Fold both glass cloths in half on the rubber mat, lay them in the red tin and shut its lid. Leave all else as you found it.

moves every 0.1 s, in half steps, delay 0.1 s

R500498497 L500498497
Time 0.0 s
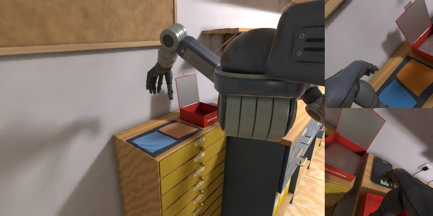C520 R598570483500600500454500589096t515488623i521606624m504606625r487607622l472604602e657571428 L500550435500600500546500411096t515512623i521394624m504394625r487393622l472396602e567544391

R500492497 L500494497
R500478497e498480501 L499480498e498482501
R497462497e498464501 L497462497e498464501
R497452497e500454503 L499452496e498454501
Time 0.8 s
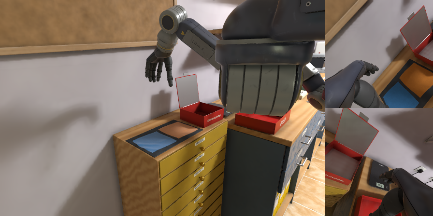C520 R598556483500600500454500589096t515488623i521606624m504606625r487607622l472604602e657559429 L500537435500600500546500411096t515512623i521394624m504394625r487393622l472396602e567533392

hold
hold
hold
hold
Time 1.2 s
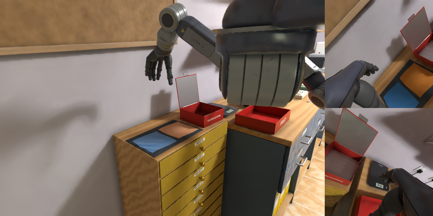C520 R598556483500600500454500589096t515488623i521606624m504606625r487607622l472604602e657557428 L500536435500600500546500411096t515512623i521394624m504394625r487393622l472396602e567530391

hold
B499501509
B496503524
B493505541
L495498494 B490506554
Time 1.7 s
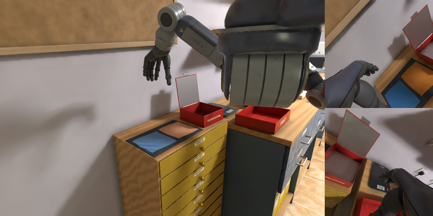C520 R591556483500600499450500587096t515488623i521606624m504606625r487607622l472604602e650557430 L495536429500600499550500413096t515512623i521394624m504394625r487393622l472396602e563530387

B489507561
B489507562
R503498497 B491506556
B493504544
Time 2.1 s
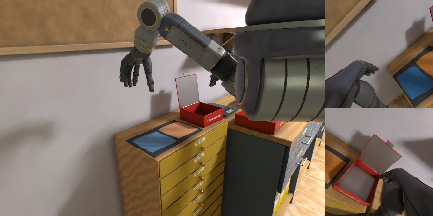C520 R566555475500600500437500577096t515488623i521606624m504606625r487607622l472604602e635557433 L480536407500600500563500422096t515512623i521394624m504394625r487393622l472396602e555530378

B495503527
hold
hold
hold
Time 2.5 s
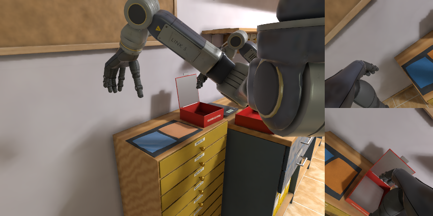C520 R553555469500600500430500571096t515488623i521606624m504606625r487607622l472604602e626557434 L473536394500600500570500428096t515512623i521394624m504394625r487393622l472396602e550530372

hold
hold
hold
hold
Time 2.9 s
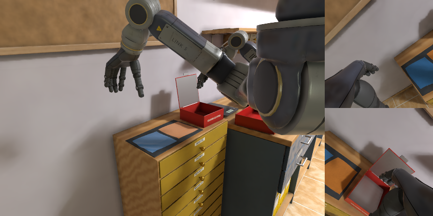C520 R553555469500600500430500572096t515488623i521606624m504606625r487607622l472604602e626557434 L473536394500600500570500428096t515512623i521394624m504394625r487393622l472396602e550530372

hold
hold
hold
Ri501500500r500487501l500497502
Ri502500500m501500500r500460494l502476507
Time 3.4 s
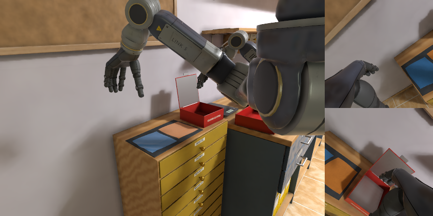C520 R553555469500600500430500572096t515488623i521606624m504606625r487606622l472604602e626557434 L473536394500600500570500428096t515512623i521394624m504394625r487393622l472396602e550530372

Ri502500500m502500500r502440468l506444494
Rm502500500r503451451l507440465
Rr503478455l504465454
Rl501493468
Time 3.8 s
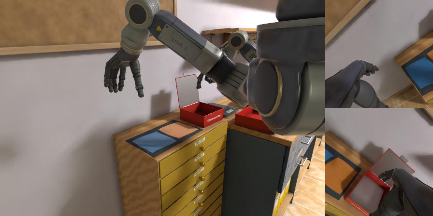C520 R553555469500600500430500572096t515488623i523606624m506606625r490541581l479539583e626557434 L473536394500600500570500428096t515512623i521394624m504394625r487393622l472396602e550530372

Rl500501487
R499498496t500501501i500497501m500498500r500500497l501501495
R485504484t500510501i500487501m500490500 L485500481
R466514468t500512501i500486501m500488500 L463500461
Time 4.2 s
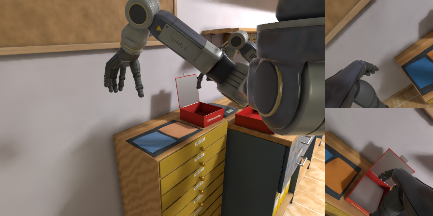C520 R553555469500600500430500572096t515489623i523603625m506605625r490540566l479539560e626557434 L473536394500600500570500428096t515512623i521394624m504394625r487393622l472396602e550530372

R445524452499502498500t500515501i501489500m500488500 L450498448
R431530441t500513500i501490500m500488500 L451498450
R426534434499502498500t500513500i500489500m500488500 L466500465
R428534435499502498500t500513500i500489500m500488500e452506495 L487500485
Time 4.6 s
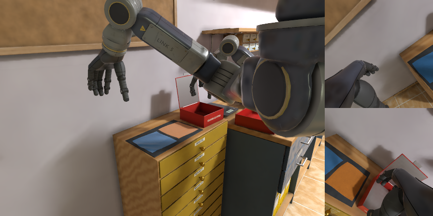C520 R540561459501600499431501572065t515507624i524586626m506588625r490540566l479539560e619559433 L463536384500600500570500428096t515512623i521394624m504394625r487393622l472396602e541529373

R430536436499502498500t500510500i500491500m500488500e451502497 L501498494
R428538437499502498500t500507499i500497499m500497499l500500499e447504492
R427540436499502498500t500498500i500498500m500499500e443506487
R427540436499502498500t500502500i500497500m500498500e443504484
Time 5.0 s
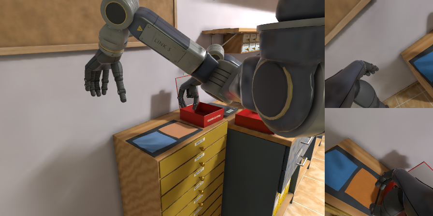C520 R522571443503600497432504574044t515518624i524576625m506578625r490540566l479539559e605561431 L463536384500600500570500428096t515512623i521394624m504394625r487393622l472396602e540528373

R428542437497502500500t501517497i499489499m500489498r500501498l500500498e445504483
R431544438t500502500i500499500m500497500r499500500l500500501
R432544439500502500500r500500501l500500501
R432544439m500504501
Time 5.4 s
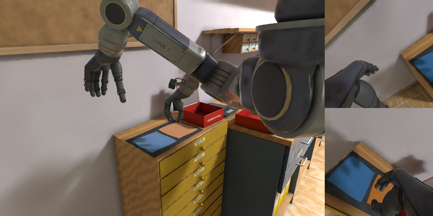C520 R507581430504600496434506574035t515523624i524573625m506573625r490540566l479539559e593562426 L463536384500600500570500428096t515512623i521394624m504394625r487393622l472396602e540529373

R441538447
R456530459500500500500
R474518475
hold
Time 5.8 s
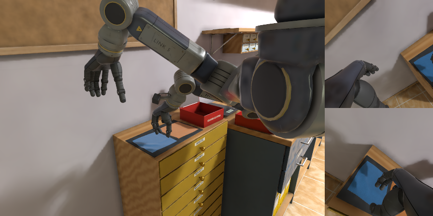C520 R497588421504600496434506575040t515520624i524574625m506574625r490540566l479539560e584562422 L462536383500600500570500428096t515512623i521394624m504394625r487393622l472396602e540528373

R502500499498500501500
hold
hold
hold
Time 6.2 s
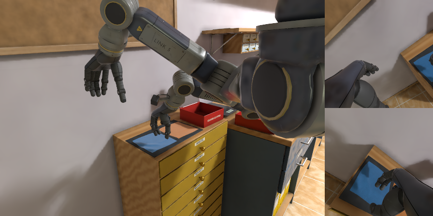C520 R497588421504600495434506575040t515520624i524574625m506574625r490540566l479539560e584562421 L463536383500600500570500428096t515512623i521394624m504394625r487393622l472396602e540528373

R500498497
R500496497e499492506 L502498496
hold
hold
hold
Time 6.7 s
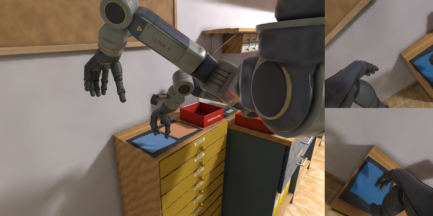C520 R496588421504600495434506575040t515520624i524574625m506574625r490540566l479539560e584561422 L463536383500600500570500428096t515512623i521394624m504394625r487393622l472396602e540528373

R502520499
R502540499500502500500
R502542499
R500534497
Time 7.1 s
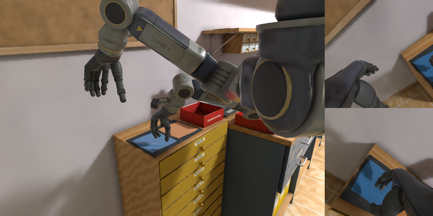C520 R496592421504600495434506575040t515520624i524574625m506574625r490540566l479539560e585563421 L463536383500600500570500428096t515512623i521394624m504394625r487393622l472396602e540528373

R500526497
R502520499
R502510499
hold
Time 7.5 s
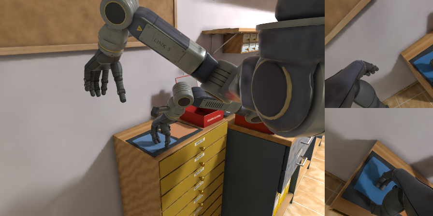C520 R496598421504600495434506575039t515520624i524573625m506574625r490540566l479539560e587565419 L463536383500600500570500428096t515512623i521394624m504394625r487393622l472396602e540528373

hold
L500500500
R505506496i500502500
R514506486m501502501
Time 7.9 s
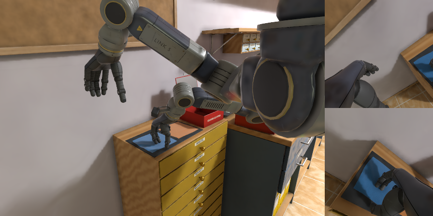C520 R496598421503600496434505575039t515520624i524573625m506573625r490540566l479539560e587565419 L463536383500600500570500428096t515512623i521394624m504394625r487393622l472396602e540528373

R525506474499498498500
R533506465
R538506461497496497500m500495500e520514496
R538506461i500499500m499492500e519512498
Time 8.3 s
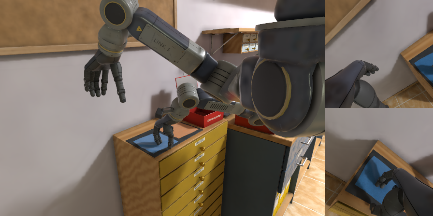C520 R500598417502600496434504575043t515519624i524575625m507581626r490540566l479539560e590568418 L462536383500600500570500428096t515512623i521394624m504394625r487393622l472396602e540528373

R536506462497496497500
R535508464497496497500m499491499
R533510468500496497500m500491499
R524508475508498506500
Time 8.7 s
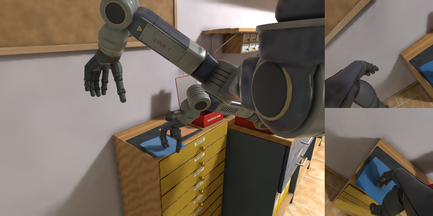C520 R507598410502600497431504573042t515519624i524575625m506578626r490540566l479539560e595571417 L463536383500600500570500428096t515512623i521394624m504394625r487393622l472396602e540528373

R514506483514500514500m500491499
R506502495521500519500m500501500
R502504499526500523500m500504500e534516488
R500508500526500525500m500505500
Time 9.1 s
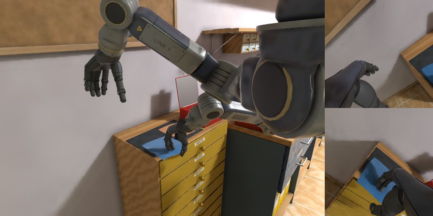C520 R510599408493599507431490572038t515519624i524574625m507570625r490540566l479539560e601576414 L463536383500600500570500428096t515512623i521394624m504394625r487393622l472396602e540528373

R500508500525500524500
R500508500525500524500
R500510500526500525500
R500512500526500525500e528510487
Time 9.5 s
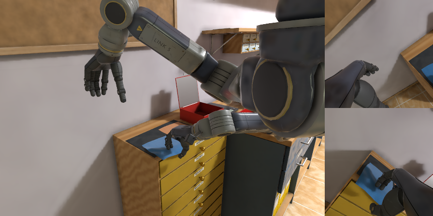C520 R508601409473592528436461566040t515519624i524574625m507574625r490540566l479539560e611580408 L463536383500600500570500428096t515512623i521394624m504394625r487393622l472396602e540528373

R499510498526500525500e521504494
R497508503526500525500e513502497
R495508504523500522500t500503500i500497500m500497500
R497504503516500513500t500504500i500499500m500499500r500500499
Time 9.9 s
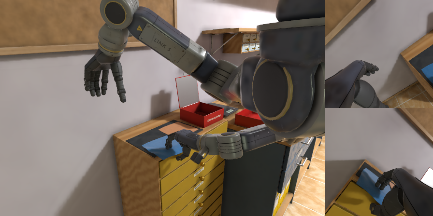C520 R507602410456578545446438556040t515519624i524574625m507574625r490540566l479539560e615581408 L463536383500600500570500428096t515512623i521394624m504394625r487393622l472396602e540528373

R500498500t500503500i500498500m500498500r499500500
R502494499
R503490497t500505499i500497500m500497500r500500498l500500498
R503490497t500504500i500496500m500496500r501500500l501500500
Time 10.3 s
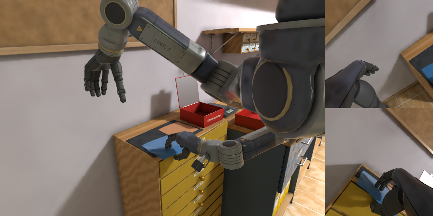C520 R507602410454574548448433553034t515523624i524572625m507572625r490540566l479539560e615581408 L463536383500600500570500428096t515512623i521394624m504394625r487393622l472396602e540528373

R503490497i500496500m500496500r500500501
R503492495t500502500i500496500m500495500r500500501l500500501
R503492495t500503500i500496500m500496500
R503494495t500503500i500496500m500495500
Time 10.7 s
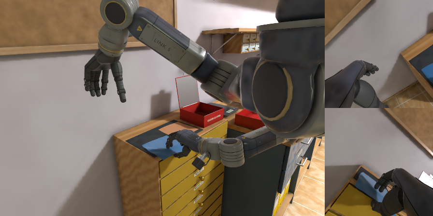C520 R507600410454574548448433554025t515527624i524567625m506567625r490540566l479539559e615581408 L463536383500600500570500428096t515512623i521394624m504394625r487393622l472396602e540528373

R505494496t500507500i500496500m500495500
R505494496t499503500i500496500m500495500
R503494495t499503500i500496500m500495500
R503496495t500503500i500496500m500495500
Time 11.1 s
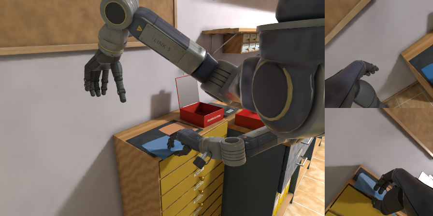C520 R508599409454574548448433554014t515532624i524562625m506561625r490540566l479539560e615581407 L463536383500600500570500428096t515512623i521394624m504394625r487393622l472396602e540528373

R503496495i500496500m500495500
R505498496t500504500i500495500m500495500
Rt500504500i500495500m500495500
Rt500504500i500495500m500495500
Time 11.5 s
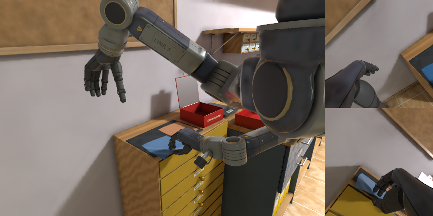C520 R508599409454574548448433554005t515536624i524557625m507555625r490540566l479539560e616581407 L463536383500600500570500428096t515512623i521394624m504394625r487393622l472396602e540528373

Rt500504500i500495500m500495500
Rt500504500i500495500m500495500
Rt500505500i500494499
Rt500507500
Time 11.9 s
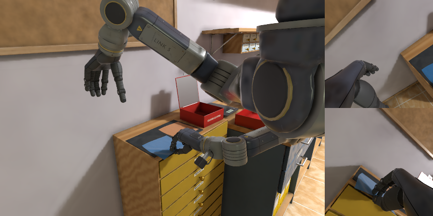C520 R508599409454574548448433554000t515538625i524552626m507550626r490540566l479539560e616581407 L463536383500600500570500428096t515512623i521394624m504394625r487393622l472396602e540528373

Rt500507498i499497499m499495498
Rt500512496i498495498m499492496r500500498l500500498
Rr500500497l501500497
Rr500500497
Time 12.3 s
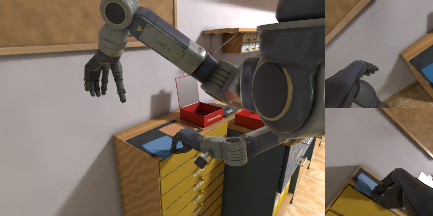C520 R508599409454574548448433554000t515538626i524549625m507550627r490540566l478539559e616581407 L463536383500600500570500428096t515512623i521394624m504394625r487393622l472396602e540528373

Rr500500497l501501497
Rr500500497
Rr500500497l500500498
Rr500500497l500500498
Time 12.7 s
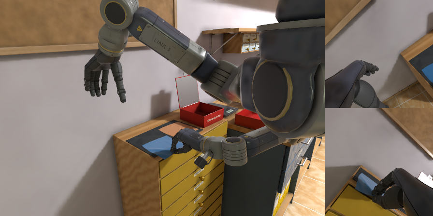C520 R508599409454574548448433554000t515538626i524548625m508550627r490540561l479540555e616581407 L463536383500600500570500428096t515512623i521394624m504394625r487393622l472396602e540528373

Rr500501498
Rl500501498
Rr499501499
Rr499501499
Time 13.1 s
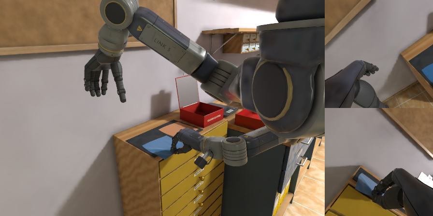C520 R508599409454574548448433554000t515538626i524548625m508550627r490541559l479540553e616581407 L463536383500600500570500428096t515512623i521394624m504394625r487393622l472396602e540528373

Rr500501499
Rr500501499
hold
hold
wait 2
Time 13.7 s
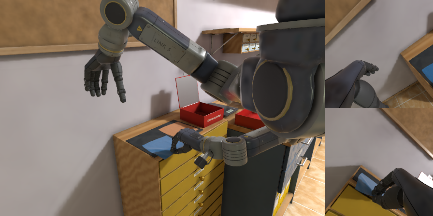C520 R508599409454574548448433554000t515538626i524548625m508550627r490542557l478541552e616581407 L463536383500600500570500428096t515512623i521394624m504394625r487393622l472396602e540528373

hold
hold
hold
hold
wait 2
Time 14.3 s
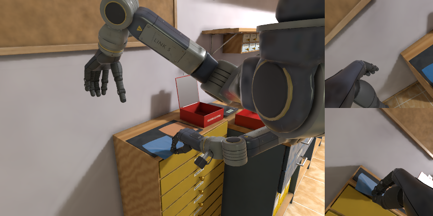C520 R508599409454574548448433554000t515538626i524548625m508550627r490542557l478541552e616581407 L463536383500600500570500428096t515512623i521394624m504394625r487393622l472396602e540528373

hold
hold
hold
hold
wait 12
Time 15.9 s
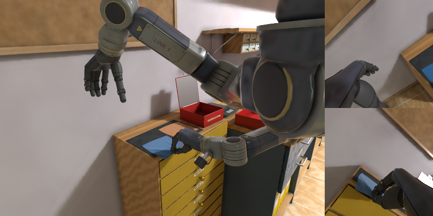C520 R508599409454574548448433554000t515538626i524548625m508550627r490542557l478541552e616581407 L463536383500600500570500428096t515512623i521394624m504394625r487393622l472396602e540528373

hold
hold
hold
hold
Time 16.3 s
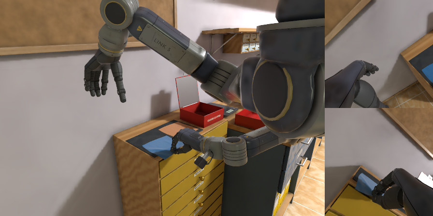C520 R508599409454574548448433554000t515538626i524548625m508550627r490542557l478541552e616581407 L463536383500600500570500428096t515512623i521394624m504394625r487393622l472396602e540528373

hold
hold
hold
hold
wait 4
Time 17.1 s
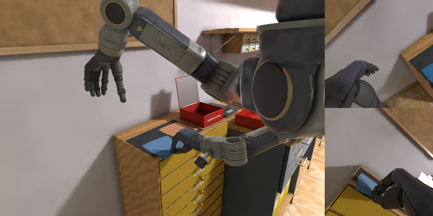C520 R508599409454574548448433554000t515538626i524548625m508550627r490542557l478541552e616581407 L463536383500600500570500428096t515512623i521394624m504394625r487393622l472396602e540528373

hold
hold
hold
hold
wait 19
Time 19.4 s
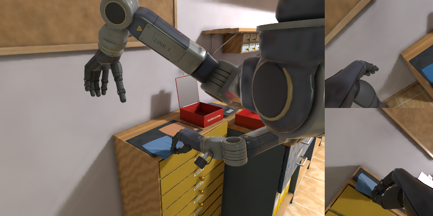C520 R508599409454574548448433554000t515538626i524548625m508550627r490542557l478541552e616581407 L463536383500600500570500428096t515512623i521394624m504394625r487393622l472396602e540528373

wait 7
R495488504490504490500
R491476508479510481500
R489472509475510479500t500512496
R489474512475508479500
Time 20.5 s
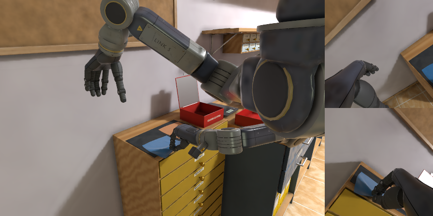C520 R507595410465585540445447564000t515538626i524548625m508550627r490542557l478541552e610582405 L463536383500600500570500428096t515512623i521394624m504394625r487393622l472396602e540528373

R484474515474504477500
R484474515475500479500
R489480512483500486500
R502498499500500500500
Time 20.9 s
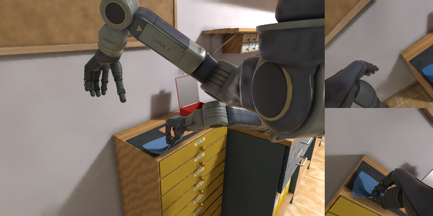C520 R505591413478594527440466572000t515538625i524548625m508550627r490542557l478541552e602579409 L463536383500600500570500428096t515512623i521394624m504394625r487393622l472396602e540528373

hold
hold
hold
hold
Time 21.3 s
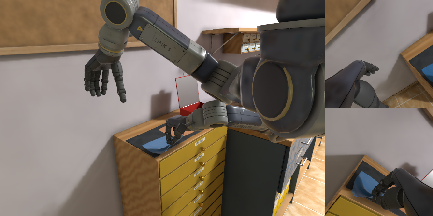C520 R505591412477593528440464571000t515538625i524548625m508550627r490542557l478541552e602579408 L463536383500600500570500428096t515512623i521394624m504394625r487393622l472396602e540528373

hold
hold
hold
hold
hold
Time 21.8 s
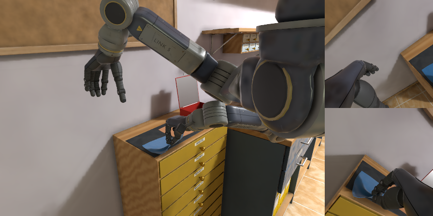C520 R505592412477593528440464572000t515538625i524548625m508550627r490542557l478541552e602579408 L463536383500600500570500428096t515512623i521394624m504394625r487393622l472396602e540528373

hold
hold
hold
hold
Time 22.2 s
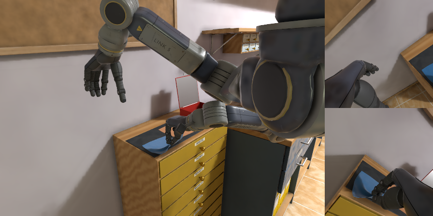C520 R505592412477593528440464572000t515538625i524548625m508550627r490542557l478541552e602579408 L463536383500600500570500428096t515512623i521394624m504394625r487393622l472396602e540528373

hold
hold
hold
hold
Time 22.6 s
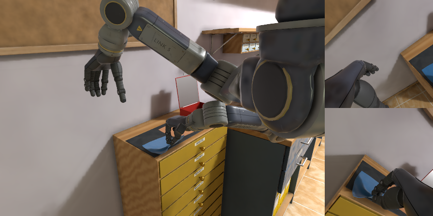C520 R505592412477593528440464572000t515538625i524548625m508550627r490542557l478541552e602579408 L463536383500600500570500428096t515512623i521394624m504394625r487393622l472396602e540528373

hold
hold
hold
hold
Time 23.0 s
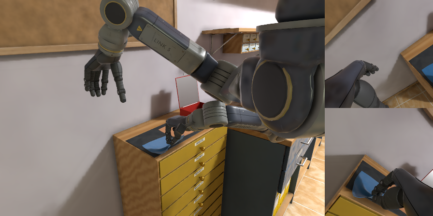C520 R505592412477593528440464572000t516538625i524548625m508550627r490542557l478541552e602579408 L463536383500600500570500428096t515512623i521394624m504394625r487393622l472396602e540528373

hold
hold
hold
hold
